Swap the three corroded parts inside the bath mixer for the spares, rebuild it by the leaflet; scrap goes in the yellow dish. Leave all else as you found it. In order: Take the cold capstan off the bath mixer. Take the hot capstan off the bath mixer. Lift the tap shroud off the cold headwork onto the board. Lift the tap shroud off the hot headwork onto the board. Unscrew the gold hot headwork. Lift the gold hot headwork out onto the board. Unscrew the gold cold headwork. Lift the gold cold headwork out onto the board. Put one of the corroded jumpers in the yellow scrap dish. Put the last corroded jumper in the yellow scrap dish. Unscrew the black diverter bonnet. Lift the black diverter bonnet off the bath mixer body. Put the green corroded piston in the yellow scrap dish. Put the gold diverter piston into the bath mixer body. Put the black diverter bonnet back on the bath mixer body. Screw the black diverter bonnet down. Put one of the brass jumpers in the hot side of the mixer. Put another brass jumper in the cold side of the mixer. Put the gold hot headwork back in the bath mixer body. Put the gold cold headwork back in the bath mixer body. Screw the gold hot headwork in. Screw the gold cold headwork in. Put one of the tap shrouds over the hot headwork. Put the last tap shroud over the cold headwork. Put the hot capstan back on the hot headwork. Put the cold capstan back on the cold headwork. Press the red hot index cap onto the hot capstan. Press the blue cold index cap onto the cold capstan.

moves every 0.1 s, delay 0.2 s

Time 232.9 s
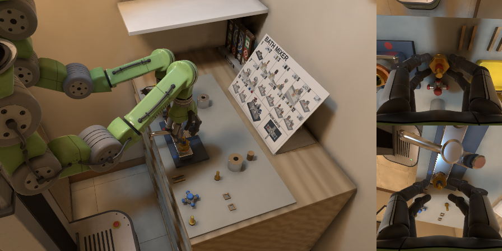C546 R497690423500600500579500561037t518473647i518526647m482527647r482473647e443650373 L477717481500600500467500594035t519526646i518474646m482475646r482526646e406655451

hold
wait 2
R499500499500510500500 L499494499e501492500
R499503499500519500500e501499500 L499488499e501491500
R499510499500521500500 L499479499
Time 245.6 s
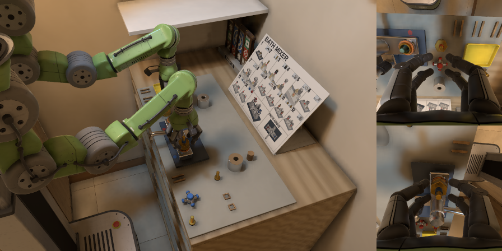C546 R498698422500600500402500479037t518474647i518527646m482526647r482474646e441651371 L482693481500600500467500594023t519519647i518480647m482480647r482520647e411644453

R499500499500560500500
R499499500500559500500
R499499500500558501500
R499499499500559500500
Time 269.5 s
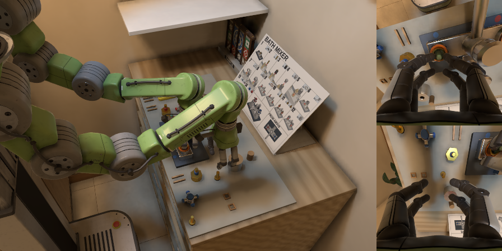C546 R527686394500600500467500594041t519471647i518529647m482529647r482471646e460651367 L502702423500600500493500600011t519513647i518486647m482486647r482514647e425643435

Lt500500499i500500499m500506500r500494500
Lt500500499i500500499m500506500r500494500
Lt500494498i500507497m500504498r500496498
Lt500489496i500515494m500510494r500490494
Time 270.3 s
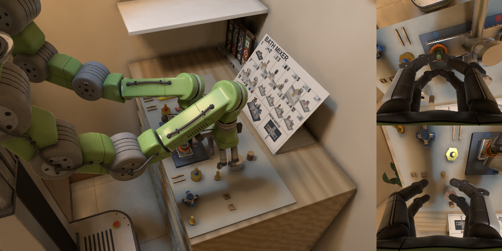C546 R527686394500600500467500594041t519471647i518529647m482529647r482471646e460651367 L502702423500600500493500600005t519510647i518488647m482495645r482506645e425643435

L499498500
L499494500
L499489500
L498481500
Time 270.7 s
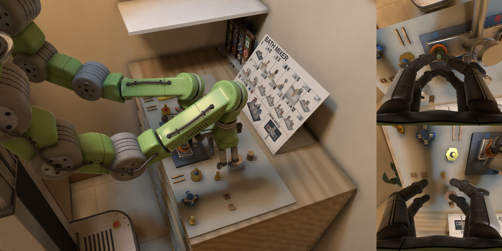C546 R527686394500600500467500594041t519471647i518529647m482529647r482471646e460651367 L502701423500600500493500600005t519510647i518488647m482495645r482505645e425642435

L498472500
L499465500
L498462502
L497463508500502501500
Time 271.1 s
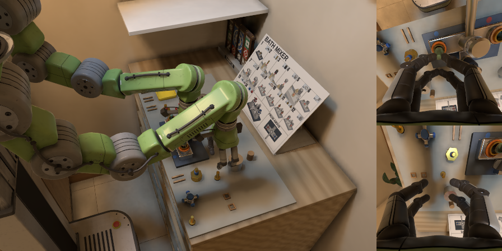C546 R527686394500600500467500594041t519471647i518529647m482529647r482471646e460651367 L502690423501600500493500600005t519510647i518488647m482495645r482505645e425638435

L494469515500504501500
L491481526500507500500
L487493536500510500500
L485505545500513501500
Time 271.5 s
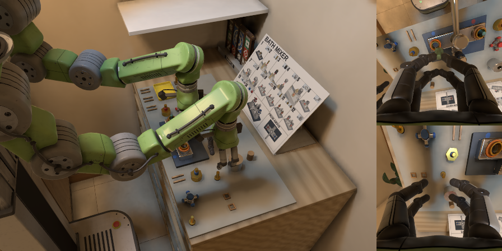C546 R528686394500600500467500594041t519471647i518529647m482529647r482471646e460651367 L500678429501600500499500600005t519510647i518489647m482495645r482505645e424633437

L484513549500514501500
L483517550501514501500
L482518550501513500500e488520515
L482518549501513500500
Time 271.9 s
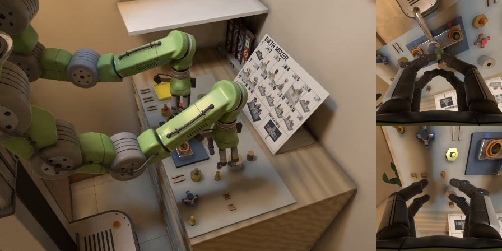C546 R527686394500600500467500594041t519471647i518529647m482529647r482471646e460651367 L493682449500600499519501598005t519510647i518489647m482495645r482505645e418638444

L483518549501514500500
L483517549501514500500
L482518549501514500500
L482518549501514500500
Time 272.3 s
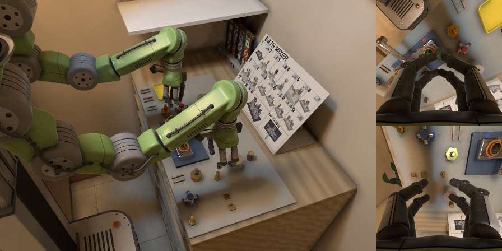C546 R527686394500600500467500594041t519471647i518529647m482529647r482471646e460651367 L485691473500600500540500592005t519510647i518489647m482495645r482505645e414645450

L483517549500514500500
L483517548501513500500
L484517545501512499500
L487516537501510499500
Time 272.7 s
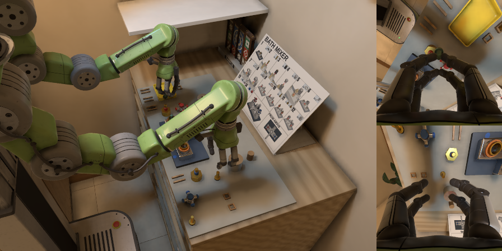C546 R527686394500600500467500594041t519471647i518529647m482529647r482471646e460651367 L479698492500600499556501583005t519510647i518489647m482495645r482505645e412650457

L490512527501508500500
L494508515
L498504505501502500500
L499501500
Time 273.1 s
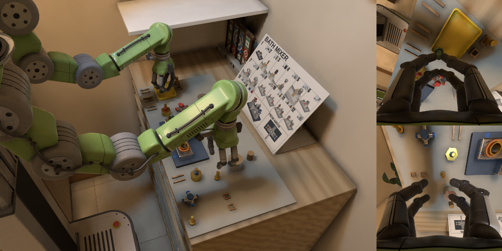C546 R527686394500600500467500594041t519471647i518529647m482529647r482471646e460651367 L475704504500600499565501576005t519510647i518489647m482495645r482505645e412652461

hold
hold
hold
hold
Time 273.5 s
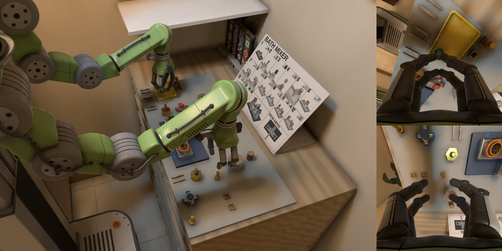C546 R527686394500600500467500594041t519471647i518529647m482529647r482471646e460651367 L475705504500600500566501575005t519510647i518489647m482495645r482505645e412653461

hold
hold
L500499498
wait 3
L499503499
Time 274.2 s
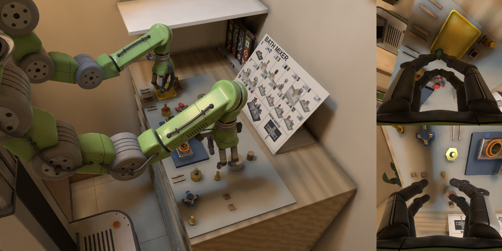C546 R527686394500600500467500594041t519471647i518529647m482529647r482471646e460651367 L475705504500600500566500575005t519510647i518489647m482495645r482505645e412653461

L500506499
L500511499
L499513499
L499511498
L499506499
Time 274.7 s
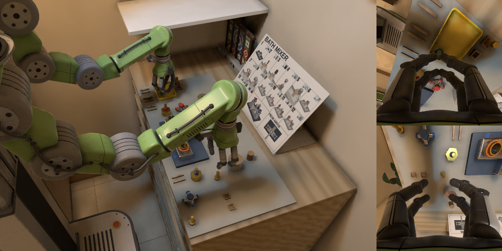C546 R527686394500600500467500594041t519471647i518529647m482529647r482471646e460651367 L475709504499600500566501575005t519510647i518489647m482495645r482505645e412654461

L499503499
hold
hold
hold
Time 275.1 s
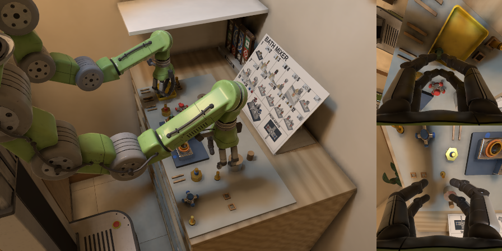C546 R527686394500600500467500594041t519471647i518529647m482529647r482471646e460651367 L475711504500600500566500575005t519510647i518489647m482495645r482505645e412655461

Lt500488495i500517493m500513494r500487494
L499499499t500496498i500506498m500504498r500496498
Lt500501500i500499500m500499500r500501500
L499499499t500501500i500499500m500499500r500501500
L499495499t500502500i500498500m500498500r500502500
L499490499500499499500t500502500i500498500m500498500r500502500
L500482498500498499500t500505499i500495499m500493500r500506500
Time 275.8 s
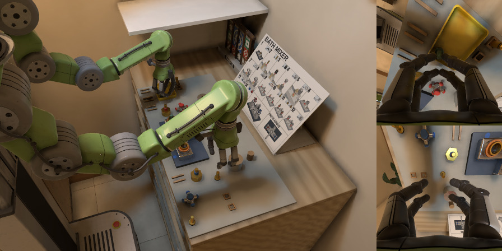C546 R527686394500600500467500594041t519471647i518529647m482529647r482471646e460651367 L475710504499600500566501575010t519512647i518486647m482493646r482508646e411654461

L501475495500496500500t500508499i500493499m500489500r500510500
L503470488500491501500t500506500i500495500m500490501r500510501
L506469481500485500500
L509474473500478500500
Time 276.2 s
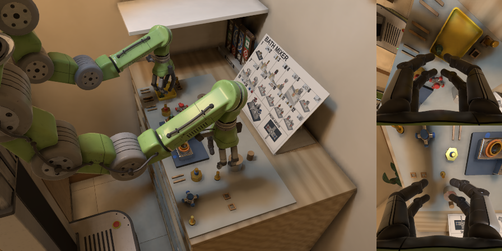C546 R527686394500600500467500594041t519471647i518529647m482529647r482471646e460651367 L476702502500600500562500579021t519518646i518481646m482485646r482514646e412651460

L511481465500471501500
L512490459499466501500m500499500r500501500e504492488
L513497456499463500500
L513501455499461500500
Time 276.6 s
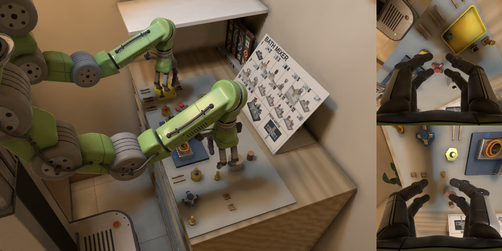C546 R527686394500600500467500594041t519471647i518529647m482529647r482471646e460651367 L480693490500600501530499595024t519520647i518480647m482481647r482519647e412646455

L512503454499461500500
L510505457500463500500
L509506462500467499500
L506506472499475499500
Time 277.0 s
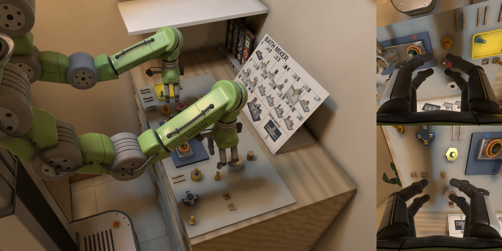C546 R527686394500600500467500594041t519471647i518529647m482529647r482471646e460651367 L486694471500600500475499597024t519520647i518480647m482480647r482520647e413644449

L504507482499484500500
L502505492499492500500
L501503498
hold
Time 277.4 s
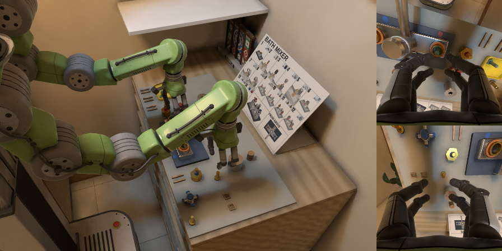C546 R527686394500600500467500594041t519471647i518529647m482529647r482471646e460651367 L489697460499600500445499584024t519520647i518480647m482480647r482520647e413643447

L499500500
hold
hold
L498505500
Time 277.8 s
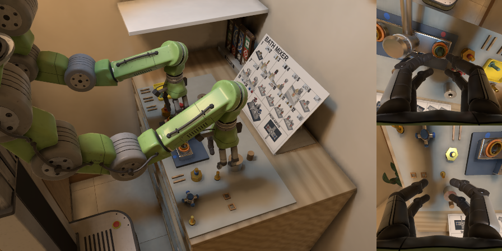C546 R527686394500600500467500594041t519471647i518529647m482529647r482471646e460651367 L489697460500600500444500583024t519520647i518480647m482480647r482520647e413644447

L498510500t500496500i500504500m500503500r500497500
L499510500500499500500t500494500i500506500m500505500r500495500
L499508500t500494500i500506500m500505500r500495500
Lt500494500i500506500m500505500r500495500
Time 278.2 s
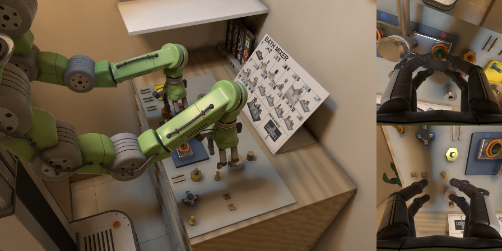C546 R527686394500600500467500594041t519471647i518529647m482529647r482471646e460651367 L489700460500600500444500583018t519517647i518482647m482482647r482518647e413645447

L499501499t500494500i500506500m500505500r500495500
Lt500494500i500506500m500505500r500495500
Lt500499499i500502499m500505500r500495500
Lm500505500r500495500
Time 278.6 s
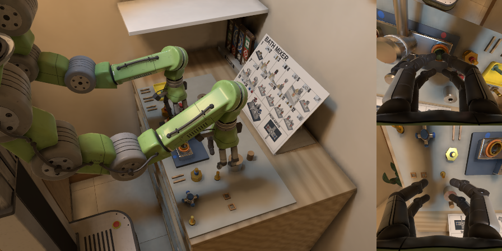C546 R527686394500600500467500594041t519471647i518529647m482529647r482471646e460651367 L489702460500600500444500583007t519511648i518487648m482489647r482511647e413645447

Lm500505500r500495500
Lt500497499i500504498m500502499r500499499
Lt500492497i500511496m500508496r500493496
Lt500487495i500518492m500514492r500486492
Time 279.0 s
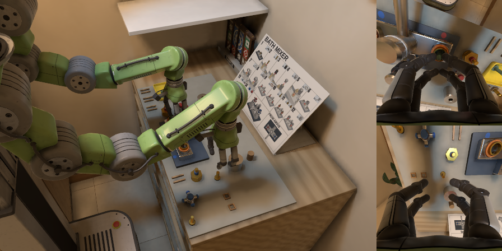C546 R527686394500600500467500594041t519471647i518529647m482529647r482471646e460651367 L489702460500600500444500583008t519512647i518487647m482493647r482507647e413645447

Lt500485494i500522490m500518491r500482491
Lt500486493
Lm500516491
R498499500 L499499500
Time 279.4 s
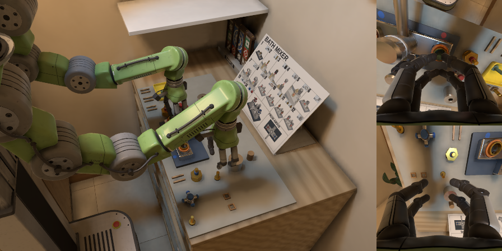C546 R527686394500600500467500594041t519471647i518529647m482529647r482471646e460651367 L489702460500600500444500583005t519510646i518489647m482495645r482506645e413645447

R497499504500503500500 L499495500
R495500510500506500500 L499489500
R492500520500511500500e499497508 L499480500
R488499529501516500500e497495511 L498473501e503492501
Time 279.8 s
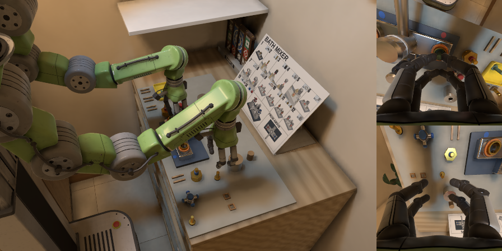C546 R527687396500600499471500596041t519471647i518529647m482529647r482471646e460651368 L489700460500600500444500583005t519510646i518489647m482495645r482506645e413645447

R485499537500521500500e495493515 L498470505501501500500
R482500542500524500500e495494518 L497473512501502500500
R482499545500525499500e496496520 L496482524502504499500
R481500545501526499500 L495495535503505499500
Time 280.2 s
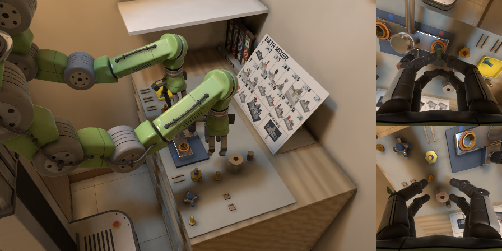C546 R521687411500600499500501600041t519471647i518529647m482529647r482471646e458649374 L489688463500600501445499583005t519510646i518489647m482495645r482506645e414641448

R480501545501526500500 L494507542503507500500
R481500544501525500500 L494515548504508500500
R483502540500523500500 L493519550504507499500
R485503534501520500500 L492520549505507498500
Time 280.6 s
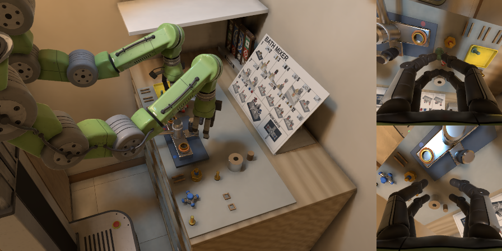C546 R513687431500600499537501593041t519471647i518529647m482529647r482471646e457648383 L486690480501600505453496588005t519510646i518489647m482495645r482506645e414643452

R488504525501515500500 L492520548505507498500
R492504514501510500500 L493519544505507498500
R496503506501505500500 L494517536504506498500
R499503500501502500500 L495514527503505498500
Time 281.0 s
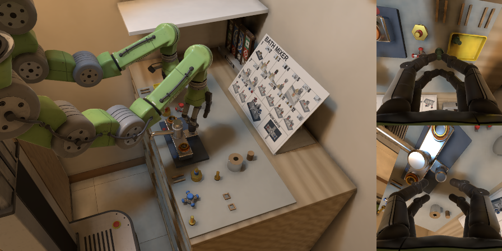C546 R509689442500600499557501582041t519471647i518529647m482529647r482471646e456647389 L484699501504599510462493592005t519510646i518489647m482495645r482506645e414648458

L497509515
L499505505
L499502500
L499500499
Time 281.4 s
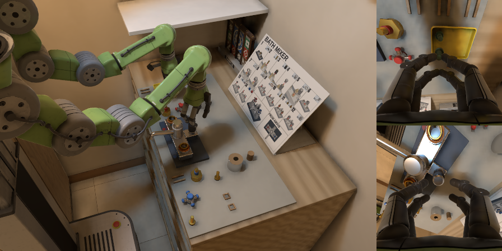C546 R509690443500600500559500581041t519471647i518529647m482529647r482471646e456647389 L483704510506599512466491594005t519510646i518489647m482495645r482506645e414650461

L499499499501500500500
hold
R499499499
hold
